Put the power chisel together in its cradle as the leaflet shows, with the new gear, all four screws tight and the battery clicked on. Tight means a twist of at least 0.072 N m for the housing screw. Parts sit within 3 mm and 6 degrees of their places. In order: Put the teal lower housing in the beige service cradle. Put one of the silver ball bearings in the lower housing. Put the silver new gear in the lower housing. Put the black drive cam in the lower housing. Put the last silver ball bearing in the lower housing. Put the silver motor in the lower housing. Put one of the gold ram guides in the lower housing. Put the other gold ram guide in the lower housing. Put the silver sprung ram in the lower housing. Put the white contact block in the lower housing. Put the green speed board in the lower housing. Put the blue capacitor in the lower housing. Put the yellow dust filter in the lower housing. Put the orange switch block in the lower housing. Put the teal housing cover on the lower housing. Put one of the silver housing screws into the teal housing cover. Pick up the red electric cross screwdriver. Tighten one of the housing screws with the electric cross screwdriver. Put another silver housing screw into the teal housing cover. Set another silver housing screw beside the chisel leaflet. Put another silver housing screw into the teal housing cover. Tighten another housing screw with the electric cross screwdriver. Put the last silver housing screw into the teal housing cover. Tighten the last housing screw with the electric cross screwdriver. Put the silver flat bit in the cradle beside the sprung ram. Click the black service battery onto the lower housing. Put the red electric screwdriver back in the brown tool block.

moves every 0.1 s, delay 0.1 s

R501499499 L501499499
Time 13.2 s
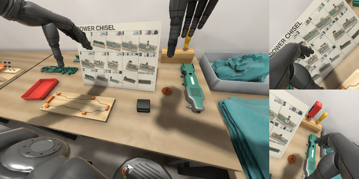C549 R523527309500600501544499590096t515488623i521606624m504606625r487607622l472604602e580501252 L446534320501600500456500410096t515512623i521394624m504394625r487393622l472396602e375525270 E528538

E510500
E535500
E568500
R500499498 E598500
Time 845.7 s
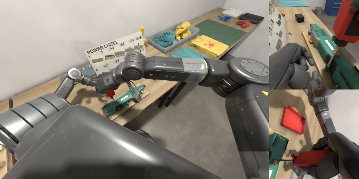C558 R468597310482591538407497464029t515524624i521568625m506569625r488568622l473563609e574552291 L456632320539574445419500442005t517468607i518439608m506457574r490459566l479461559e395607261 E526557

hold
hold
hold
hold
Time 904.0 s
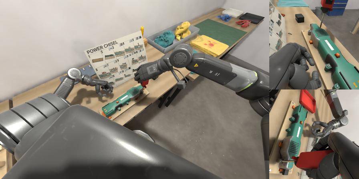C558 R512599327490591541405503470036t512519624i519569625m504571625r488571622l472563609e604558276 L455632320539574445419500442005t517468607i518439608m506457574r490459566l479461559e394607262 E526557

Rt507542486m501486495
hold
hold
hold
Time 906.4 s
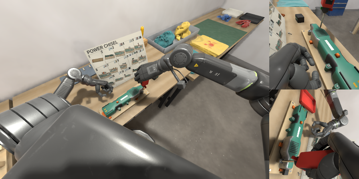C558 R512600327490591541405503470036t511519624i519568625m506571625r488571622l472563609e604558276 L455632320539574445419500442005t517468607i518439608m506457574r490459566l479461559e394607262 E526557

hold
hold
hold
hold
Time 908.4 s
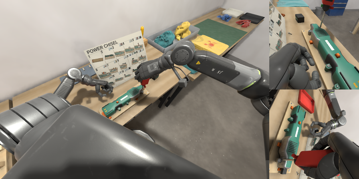C558 R513597328490591541405502470036t517519625i519570626m506571626r489570622l472563609e604557275 L455632320539574445419500442005t517468607i518439608m506457574r490459566l479461559e394607261 E526557

R500498500t500541485r501497499
R500498501499500499500
R500498503497500498500
R500498504496500498500
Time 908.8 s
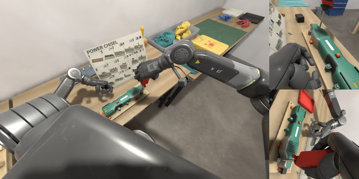C558 R512597329491592538405503470036t515519625i519570626m506571626r489570622l472563609e603556277 L455632320539574445419500442005t517468607i518439608m506457574r490459566l479461559e394607261 E526557

R500498505497500498500
R500497504497500498500
R501498503t500541485
R501498502498500499500
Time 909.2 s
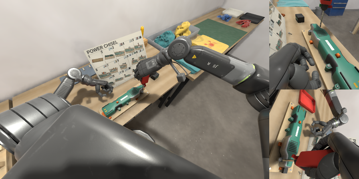C558 R513597330493594535405504470036t514519625i519570626m506571626r489570622l472563609e600555278 L455632320539574445419500442005t517468607i518439608m506457574r490459566l479461559e394607261 E526557

hold
R501498500
hold
hold
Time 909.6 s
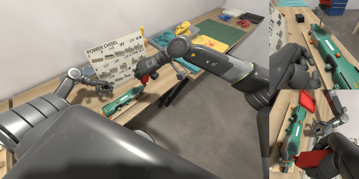C558 R513597331494594534405505470036t513520625i519570626m506571626r489571622l472563609e599555279 L455632320539574445419500442005t517468607i518439608m506457574r490459566l479461559e394607261 E526557

hold
R500498498
R499498497
R498499497
R499500497
R499500498
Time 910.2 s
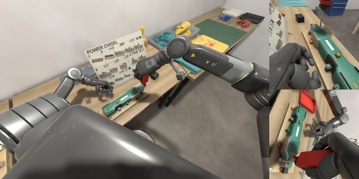C558 R512597330494594534405505470036t513520625i519570626m506571626r489571622l472563609e599555279 L455632320539574445419500442005t517468607i518439608m506457574r490459566l479461559e394607261 E526557

R500500499
R500500499
hold
hold
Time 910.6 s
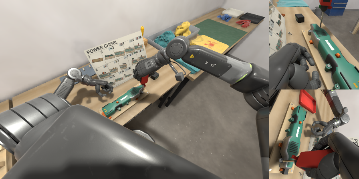C558 R511598330494594534405505470036t513520625i519570626m506571626r489571622l472563609e599555279 L455632320539574445419500442005t517468607i518439608m506457574r490459566l479461559e394607261 E526557

hold
R500499499
R500500498
R500501498
R501501499
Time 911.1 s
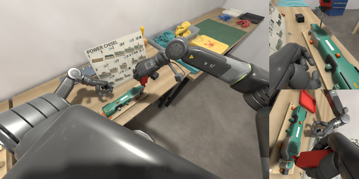C558 R511599330494594534405505470036t513520625i519570626m506571626r489571622l472563609e599556279 L455632320539574445419500442005t517468607i518439608m506457574r490459566l479461559e394607261 E526557

R501501499t501541486r501496499
R501501499
hold
R501500499
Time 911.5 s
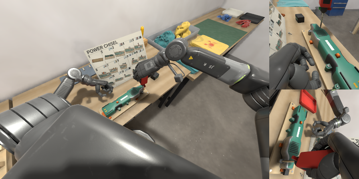C558 R511599330494594534405504470036t511519625i519569626m506571626r489572623l472563609e599556279 L455632320539574445419500442005t517468607i518439608m506457574r490459566l479461559e394607261 E526557

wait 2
R501500499
R501501499
Rt505541486m499486495
R502502499
hold
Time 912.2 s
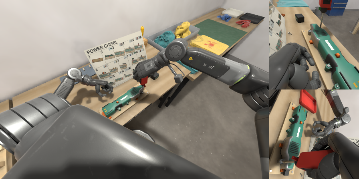C558 R511600330494594534405504470036t510519625i519569625m505571626r489572623l472563609e599556279 L455632320539574445419500442005t517468607i518439608m506457574r490459566l479461559e394607262 E526557

hold
hold
Rt508542486i501479493
hold
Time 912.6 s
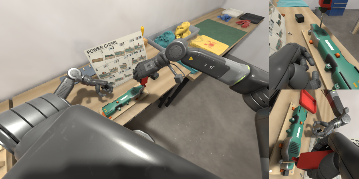C558 R511599329493594534405504470036t508519625i519568625m505571625r489572622l472563609e599556279 L455632320539574445419500442005t517468607i518439608m506457574r490459566l479461559e394607262 E526557

R501503500t509542485r500496499
R501503500
R501504500
hold
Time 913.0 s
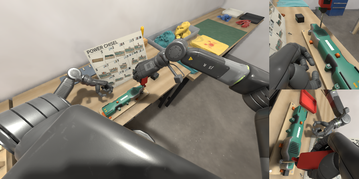C558 R511600330493594534405504470036t508519624i519568625m506571625r489572622l472563609e599557279 L455632320539574445419500442005t517468607i518439608m506457574r490459566l479461559e394607262 E526557

Rt510542485i500479493
hold
hold
Rt512542485
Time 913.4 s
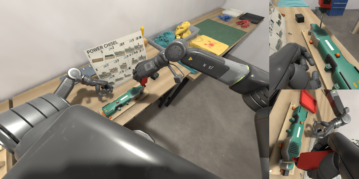C558 R511600330493594534405504470036t509519624i519568625m506571625r489572622l472563609e599556279 L455632320539574445419500442005t517468607i518439608m506457574r490459566l479461559e394607262 E526557

hold
R502505500
R502505500
R501506500
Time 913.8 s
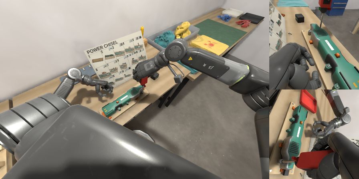C558 R511600330493594534405504470036t511519624i519569625m505571625r489572622l472563609e599556280 L455632320539574445419500442005t517468607i518439608m506457574r490459566l479461559e394607262 E526557

R502507499
hold
hold
Rt508542485i501479493m499487496r499494498
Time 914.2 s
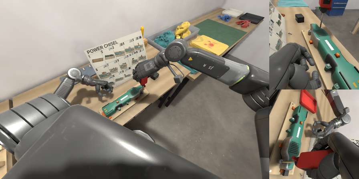C558 R511600330494594535405505470036t510519624i519569625m505571625r489572622l472563609e599556280 L455632320539574445419500442005t517468607i518439608m506457574r490459566l479461559e394607262 E526557

hold
hold
Ri501480494r500495499
hold
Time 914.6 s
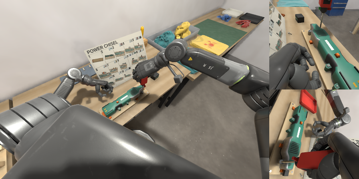C558 R511600330494594534405505470036t510519624i520568625m504571625r487571621l472563609e599557280 L455632320539574445419500442005t517468607i518439608m506457574r490459566l479461559e394607262 E526557

R502506501
hold
R502508501
hold
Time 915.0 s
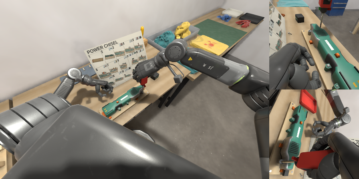C558 R511600330493594535405504470036t509519624i522568625m505571625r487571622l472564609e599557280 L455632320539574445419500442005t517468607i518439608m506457574r490459566l479461559e394607262 E526557

hold
hold
hold
hold
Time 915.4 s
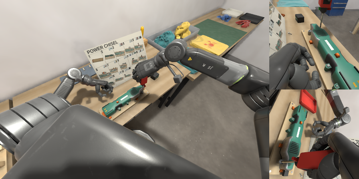C558 R511600330493594535405504470036t508519624i522567625m505571625r487571622l472564609e599557280 L455632320539574445419500442005t517468607i518439608m506457574r490459566l479461559e394607262 E526557

hold
hold
hold
hold
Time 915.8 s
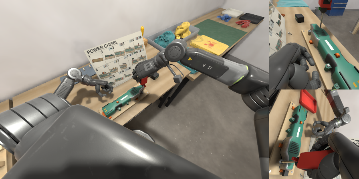C558 R511600330493594534405504470036t507519624i522567625m505571625r487571622l472564609e599557280 L455632320539574445419500442005t517468607i518439608m506457574r490459566l479461559e394607262 E526557

hold
hold
hold
R503507500
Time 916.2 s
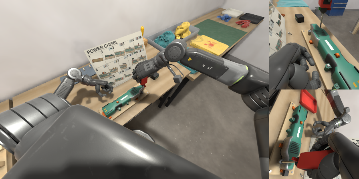C558 R511600330493594534405504470036t508519624i522567625m504571625r487571622l472564609e599557280 L455632320539574445419500442005t517468607i518439608m506457574r490459566l479461559e394607262 E526557

hold
hold
hold
hold
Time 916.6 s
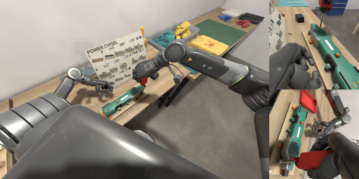C558 R511600330493594534405504470036t508519624i522567625m504572625r487571622l472564609e599557280 L455632320539574445419500442005t517468607i518439608m506457574r490459566l479461559e394607262 E526557

hold
hold
hold
hold
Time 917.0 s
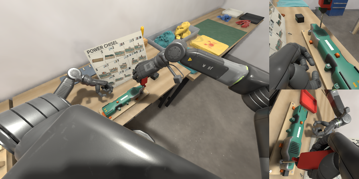C558 R511600330493594534405504469035t507519624i522567625m505572625r487571622l472564609e599557280 L455632320539574445419500442005t517468607i518439608m506457574r490459566l479461559e394607262 E526557

hold
hold
hold
hold
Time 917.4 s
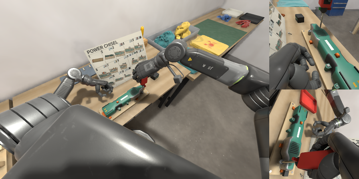C558 R511600330494594534405504470036t508519624i522568625m504572625r487570622l472564609e599557280 L455632320539574445419500442005t517468607i518439608m506457574r490459566l479461559e394607262 E526557

hold
hold
hold
hold
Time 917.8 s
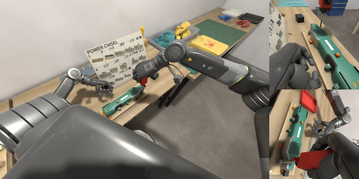C558 R511600330493594534405504470036t507519624i523567625m505572625r487570622l472564609e599557280 L455632320539574445419500442005t517468607i518439608m506457574r490459566l479461559e394607262 E526557

hold
Rr501495499
hold
hold
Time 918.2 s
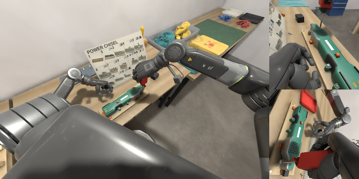C558 R511600330494594534405504470036t508519624i523568625m504572625r487569622l472564609e599557280 L455632320539574445419500442005t517468607i518439608m506457574r490459566l479461559e394607262 E526557

hold
hold
hold
hold
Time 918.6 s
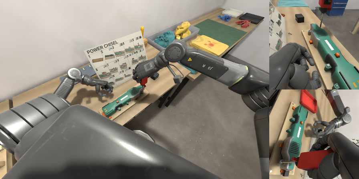C558 R511601330494594534405504470036t507519624i523567625m505572625r487568622l472564609e599557280 L455632320539574445419500442005t517468607i518439608m506457574r490459566l479461559e394607262 E526557

hold
hold
hold
hold
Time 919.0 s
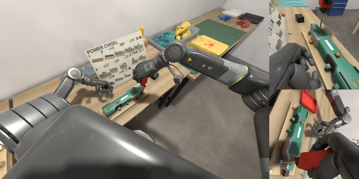C558 R511601330494594534405504470036t507519624i523567625m505572625r487568621l472564609e599557280 L455632320539574445419500442005t517468607i518439608m506457574r490459566l479461559e394607262 E526557

hold
hold
hold
Rt509541486i497480493r501496499
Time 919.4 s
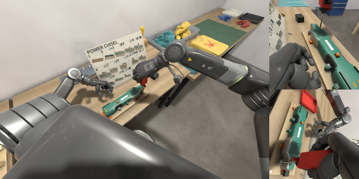C558 R511600330493594534405504470036t507519624i523567625m505573625r487568621l472564609e599557280 L455632320539574445419500442005t517468607i518439608m506457574r490459566l479461559e394607262 E526557

Rt511541486
hold
hold
hold
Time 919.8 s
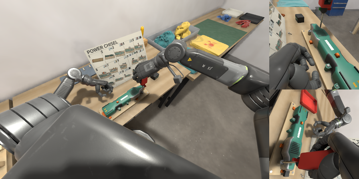C558 R511601329493594534405504470036t506519624i521568625m504573625r487567621l471564609e599557280 L455632320539574445419500442005t517468607i518439608m506457574r490459566l479461559e394607262 E526557

R502502502
R502498502
R501492502
R502488501
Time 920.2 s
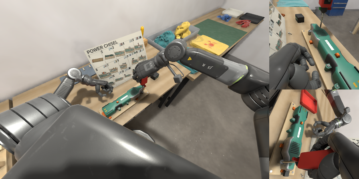C558 R511600330494594533405505470036t509519624i521569625m504573626r487567621l472563609e598556279 L455632320539574445419500442005t517468607i518439608m506457574r490459566l479461559e394607261 E526557

R501483499t507541486i499478493r501496499
R502481498
R502481498
R502484498t504540486r501496499
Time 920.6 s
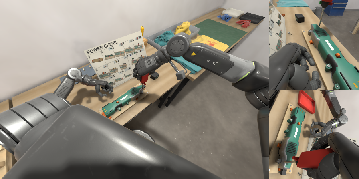C558 R511593330494594534405505470036t510520624i522569626m504573626r487566622l472563609e599553279 L455632320539574445419500442005t517468607i518439608m506457574r490459566l479461559e394607261 E526557

R501490498
hold
hold
Rt504540486
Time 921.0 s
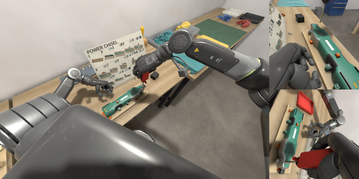C558 R511591329494594534405505470036t509520624i522569626m504573626r487566622l472563609e599552279 L455632320539574445419500442005t517468607i518439608m506457574r490459566l479461559e394607261 E526557

R503498499 L502499500501500501500t500502500i500498500
R511497499500501500500 L505498504504500502500
R522496500 L509497509508501503500
R534494500501502500500 L513496513512501505500
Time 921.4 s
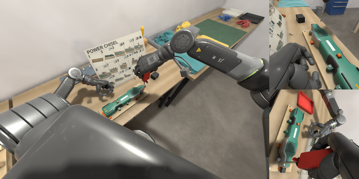C558 R516591329494594534404505471036t507520624i522569626m504573626r487567622l472563609e602552277 L457632322537578449419501442008t517469607i518437608m506456574r490459566l479461559e395607263 E526557

R543494500500503500500 L516496515515501507500
R546494501500503501500 L517497514516502507500
R545494502500502500500 L517497514516502507500
R543494504500502500500t504540486r501494498 L517497514516502507500
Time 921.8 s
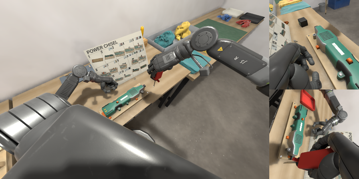C558 R533589330495594534403504474036t507520624i522569626m504573626r487567622l472563609e611552269 L463631329527590466417505445008t517470607i518437608m506456574r490459566l479461559e395608268 E526557

R543495504500503500500 L518496515516502507500
R544496504500503500500 L521497517516502507500
R545497503500503500500 L523499519516502508500
R544496502500503500500 L526500520516503508500
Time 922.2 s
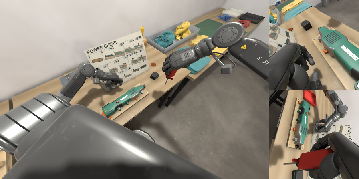C558 R554588333496594534402504479035t504520624i522568626m504573626r487567622l472563609e618553262 L472631339514598490414507449008t517470607i518437608m506456574r490459566l479461559e397608275 E526557

R544495502 L527500521516503507500
R545494503500502500500 L528500521516503507500
R543494504500503500500 L528501521516503508500
R533494503 L526503521516503508500e524511517
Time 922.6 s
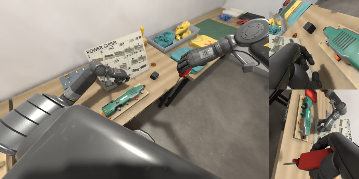C558 R569586335497594534402503482035t504520624i522568626m504573626r487567622l472563609e621553256 L481632348504600508411508455008t517470607i518437608m506456574r490459566l479461559e404610285 E526557

R521494502 L526506521516503507500
R509496500t508539487m500484495 L525510522513503506500
R502497499500501499500 L524513523511503505500
L523517525509503503500
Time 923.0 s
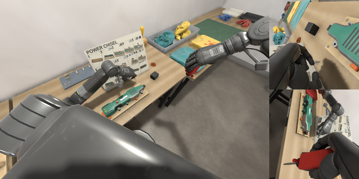C558 R575585335498594534402504483035t505520624i522568626m504573626r487567622l472563609e622552255 L491636359495596527409507460008t517470607i518437608m506456574r490459566l479461559e414615291 E526557

L522519524507502502500
L517515519504501501500
L512509513503501500500
L505504506
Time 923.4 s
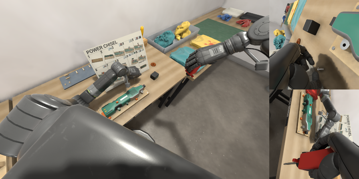C558 R575585335498594534401504483035t505520624i522568626m504573626r487567622l472563609e622552255 L498643368494594534407507463008t517470607i518437608m506456574r490459566l479461559e422616295 E526557

hold
hold
hold
hold
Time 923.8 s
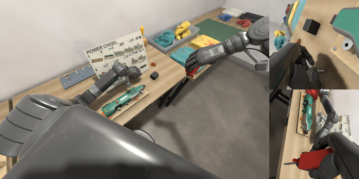C558 R575585335498594534401504483035t505520624i522568626m504573626r487567622l472563609e622552255 L499643368494594534407508463008t517470607i518437608m506456574r490459566l479461559e423617295 E526557

hold
hold
R499499499 L499498499
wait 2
L499499499
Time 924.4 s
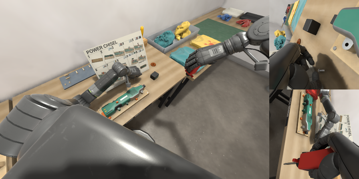C558 R575585335498594534401504483035t505520624i522568626m504573626r487567622l472563609e622552255 L499643368494594534407508463008t517470607i518437608m506456574r490459566l479461559e422617295 E526557

hold
Le496496505
Re501497499 Le486485514
Le479476521
L500498499e478471523
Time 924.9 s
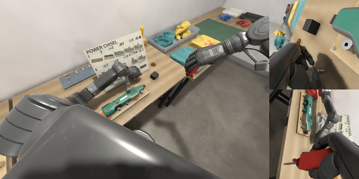C558 R575585335498594534401504483035t505520624i522568626m504573626r487567622l472563609e622551255 L499643368494594534407508463008t517470607i518437608m506456574r490459566l479461559e417611299 E526557

L500499499500500500500e481470523
Le484471522
Le487471520
Le489471519
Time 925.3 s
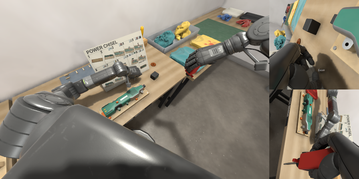C558 R575585335498594534401504483035t505520624i522568626m504573626r487567622l472563609e622552255 L499643368494594534407507463008t517470607i518437608m506456574r490459566l479461559e410599308 E526557

Le492472518
R500498498 Le494473517
Le496474516
Le498475515
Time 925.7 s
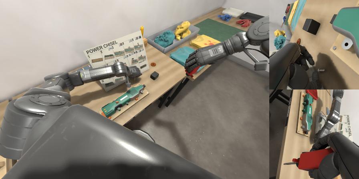C558 R575585335498594534401504483035t505520624i522568626m504573626r487567622l472563609e622551255 L499643368494594535408508463008t517470607i518437608m506456574r490459566l479461559e407588315 E526557

Le499476514
Le501477513
Rt509540487 Le502477513
Le503477512
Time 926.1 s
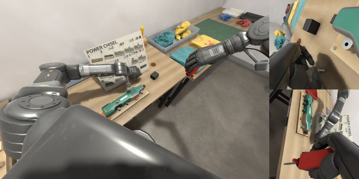C558 R575585335498594534401504483035t506520624i522568626m504573626r487567622l472563609e622551255 L499643368494594534407508463008t517470607i518437608m506456574r490459566l479461559e407578321 E526557

Le504480510
hold
hold
hold
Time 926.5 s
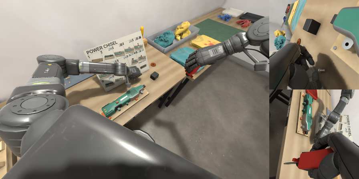C558 R575586335498594534401504483036t506520624i522568626m504573626r487567622l472563609e622552255 L499643368494594534407508463008t517470607i518437608m506456574r490459566l479461559e408573323 E526557

hold
L498503497499502500500t500502500i500498500
L497507496498504500500
L498509497498503500500
Rt507540486i498478492r502495499 L500507499
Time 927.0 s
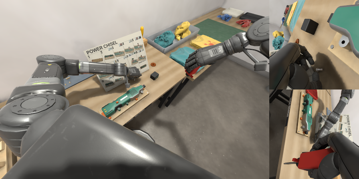C558 R575586335498594534401504483036t506520624i522568626m504573626r487567622l472563609e622552255 L498646367495594533406507466011t517471607i518435608m506456574r490459566l479461559e408573323 E526557

L500506499
L499504499
L499503499
hold
